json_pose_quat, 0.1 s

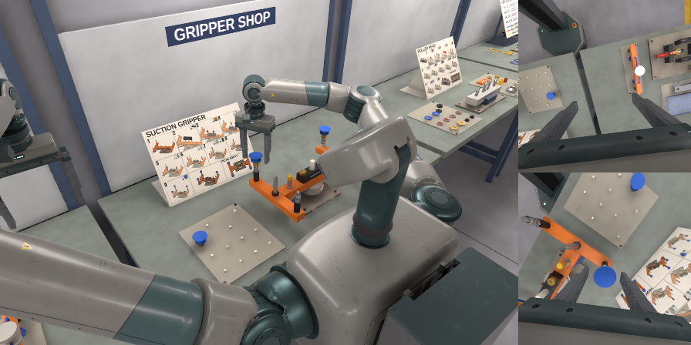R 672 -163 199, 0 0 -100, 86 51 0, 75. L 544 472 375, 0 0 -100, 0 100 0, 128. Base. Camera -193 397 887, 67 -44 -59, -56 -83 -2
{"right": {"position": [0.672, -0.163, 0.199], "rotation": [0.001, 0.495, 0.869, -0.001], "gripper": 0.075}, "left": {"position": [0.544, 0.472, 0.375], "rotation": [0.000, -0.001, 1.000, 0.000], "gripper": 0.128}, "base": [0.000, 0.000, 0.000]}

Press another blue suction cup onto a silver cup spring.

{"right": {"rotation": [0.000, 0.495, 0.869, -0.002], "gripper": 0.078}}
